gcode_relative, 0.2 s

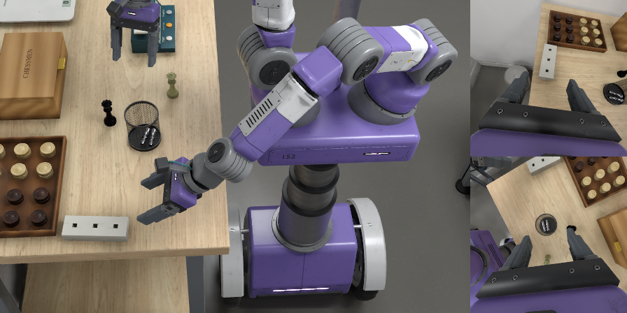R -1 -463 245, 37 -11 -92, -27 -96 0, 70. L 305 -438 132, -5 -74 -67, -100 7 0, 76. Camera 1017 -335 1251, -59 6 -81, 6 100 3

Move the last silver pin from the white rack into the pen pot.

M2
